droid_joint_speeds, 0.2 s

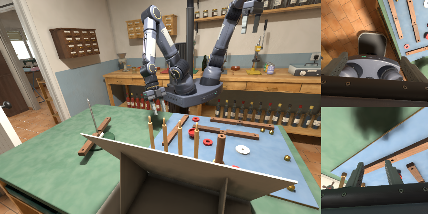R joints -16 -13 -87 130 5 24 -78, 191 -475 113, 37 -3 -93, 7 100 0, 43. L joints -46 27 2 59 -15 108 45, 377 -9 469, 0 0 -100, 0 -100 0, 110. Torso joints 592. Base. Camera 766 -880 459, -74 53 -42, 61 79 -7

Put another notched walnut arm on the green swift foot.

[-0.06, 0.39, 0.56, 0.33, 0.10, -0.20, 0.06, 0.61, 0.00, 0.00, 0.00, 0.01, 0.00, -0.01, 0.00, 0.00, 0.002, 0.000, 0.000, 0.00]
